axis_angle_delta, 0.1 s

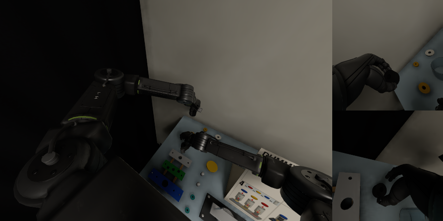R 439 139 48, -1 0 -100, 63 78 -1, 52, tips 12 7 104, 20 72 105, 5 71 105, -8 34 56, -18 33 50. L 568 170 190, 1 -1 -100, -99 13 -1, 31, tips 13 -16 104, 20 -59 105, 6 -60 105, -8 -33 49, -18 -33 44. Base. Head 35 46. Camera 121 49 654, 57 40 -72, 57 -82 0

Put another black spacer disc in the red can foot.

right position: 0.1 0.1 -0.3; rotation: 0.36 -0.86 -0.37 0.4; gripper: 5.2; index: 0.0 0.0 0.0; middle: 0.0 0.0 0.0; ring: 0.0 0.0 0.0; little: 0.0 0.0 0.0
left position: -2.2 0.6 6.4; rotation: 0.01 0.09 1.00 8.8; gripper: 1.6; thumb: 0.1 -1.5 -0.3; index: -0.1 0.7 -0.1; middle: 0.0 0.8 -0.2; ring: 0.0 -0.1 0.0; little: 0.0 0.0 -0.1
base: 0.0 0.0 0.0
